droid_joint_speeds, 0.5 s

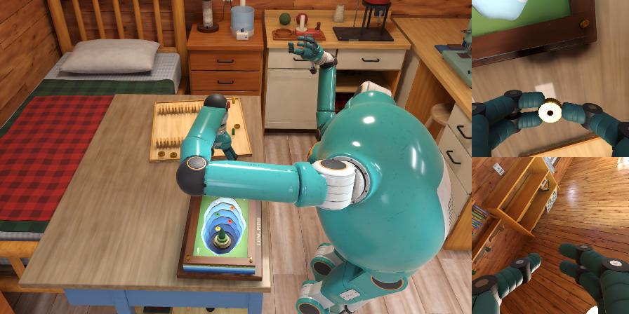R joints 45 24 67 114 -56 83 96, 380 -382 1189, 40 73 56, -88 12 47, 20, tips 0 -20 145, 12 18 147, -12 18 147. L joints 107 55 -69 108 -84 92 86, 461 94 928, 0 -1 -100, 99 15 0, 16, tips 0 19 129, 12 -14 131, -12 -15 131. Torso joints 414. Base. Camera -21 974 1765, 34 -71 -62, -90 -43 0

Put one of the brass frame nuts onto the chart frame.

[0.00, 0.00, 0.00, 0.00, 0.00, 0.00, 0.00, 0.84, 0.000, 0.000, 0.000, 0.000, 0.000, 0.000, 0.000, 0.000, 0.000, -0.15, 0.79, 0.02, 0.31, 0.14, -0.09, 1.03, 0.99, 0.000, 0.000, 0.000, 0.000, 0.000, 0.000, 0.000, 0.000, 0.000, 0.001, 0.000, 0.000, 0.000]
